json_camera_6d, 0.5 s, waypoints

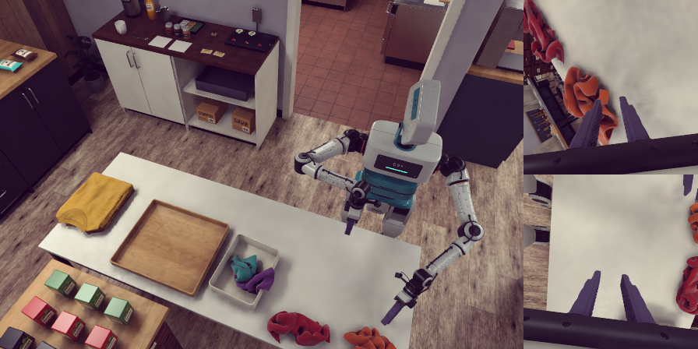R 407 253 1696, -5 73 68, -34 63 -70, 38. L 559 659 1628, -53 82 22, 60 19 78, 34. Base. Camera 1721, -1 -64 -77
{"right": {"position": [0.407, 0.253, 1.696], "rotation": [0.940, 0.262, -0.219, -0.339, 0.630, -0.699], "gripper": 0.038}, "left": {"position": [0.559, 0.659, 1.628], "rotation": [-0.594, -0.543, 0.594, 0.603, 0.189, 0.775], "gripper": 0.034}, "base": [0.000, 0.000, 0.000]}

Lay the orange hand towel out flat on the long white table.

{"right": {"position": [0.406, 0.252, 1.696], "rotation": [0.940, 0.262, -0.219, -0.338, 0.629, -0.700], "gripper": 0.038}, "left": {"position": [0.550, 0.661, 1.627], "rotation": [-0.422, -0.411, 0.808, 0.785, 0.280, 0.553], "gripper": 0.035}, "base": [0.000, 0.000, 0.000]}
